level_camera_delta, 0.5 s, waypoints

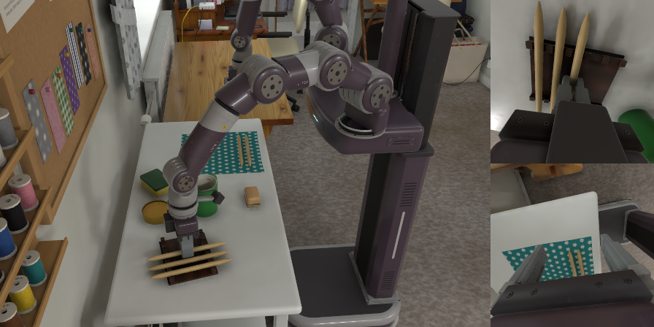R -15 722 1478, 1 100 0, 100 -1 7, 94. L -150 805 820, -2 100 -1, -30 0 95, 10. Base. Camera 833, 0 56 83, 100 1 0

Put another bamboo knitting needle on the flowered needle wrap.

R500500500 L516397580500541499490 B500500500
